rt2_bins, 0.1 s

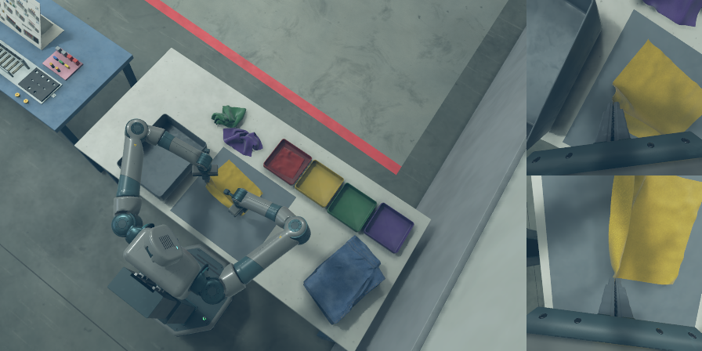R 479 -75 882, -2 0 -100, 99 -13 -2, 2. L 517 175 893, -2 0 -100, 61 -79 -2, 2. Base. Camera 41 -405 2976, 31 16 -94, 57 -82 5

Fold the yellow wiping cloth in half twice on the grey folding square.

0 135 127 128 129 132 128 255 137 127 129 129 132 128 255 128 128 128
